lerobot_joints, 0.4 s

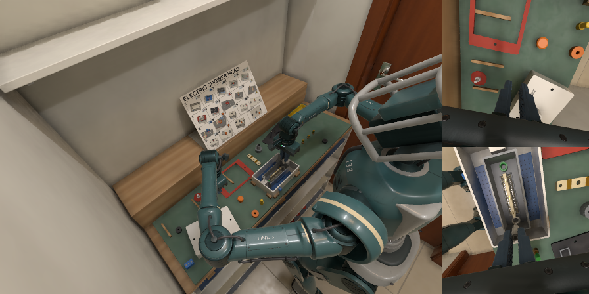R joints 85 25 -91 107 -95 89 -7, 395 -46 112, 0 0 -100, 100 0 0, 10. L joints 90 56 -91 96 -90 89 -53, 485 298 144, 0 0 -100, -100 4 0, 14. Torso joints 380. Base. Camera 48 534 936, 56 -38 -74, -66 -74 -13
{"right_j1.pos": 85.0, "right_j2.pos": 24.8, "right_j3.pos": -90.9, "right_j4.pos": 107.5, "right_j5.pos": -95.0, "right_j6.pos": 88.6, "right_j7.pos": -7.2, "right_grip.pos": 10, "left_j1.pos": 90.1, "left_j2.pos": 55.9, "left_j3.pos": -90.7, "left_j4.pos": 95.7, "left_j5.pos": -90.3, "left_j6.pos": 89.2, "left_j7.pos": -52.6, "left_grip.pos": 13, "t1.pos": 380.0, "forward.pos": 0.0, "left.pos": 0.0, "turn_left.pos": 0.0}

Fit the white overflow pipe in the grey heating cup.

{"right_j1.pos": 81.8, "right_j2.pos": 24.8, "right_j3.pos": -93.3, "right_j4.pos": 106.8, "right_j5.pos": -99.1, "right_j6.pos": 85.5, "right_j7.pos": -7.4, "right_grip.pos": 0, "left_j1.pos": 90.0, "left_j2.pos": 55.9, "left_j3.pos": -90.7, "left_j4.pos": 95.7, "left_j5.pos": -90.3, "left_j6.pos": 89.2, "left_j7.pos": -52.7, "left_grip.pos": 13, "t1.pos": 380.1, "forward.pos": -0.1, "left.pos": 0.1, "turn_left.pos": 0.0}
